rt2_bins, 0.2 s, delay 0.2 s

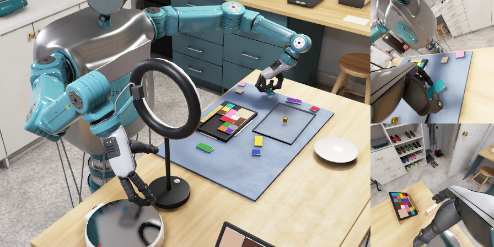R 631 -432 329, 25 61 -75, 50 -75 -44, 96, tips 15 -12 123, 21 106 124, 4 106 125. L 452 457 38, -1 3 -100, 57 82 2, 12, tips 18 -27 107, 18 -65 109, 7 -43 68. Base. Camera 1172 -1025 1010, -50 66 -57, 80 60 -1

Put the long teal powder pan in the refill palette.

0 128 128 128 128 128 128 0 128 128 128 128 128 128 128 128 128 126 84 128 134 132 150 255 128 128 128 128 128 128 128 128 128 128 128 128
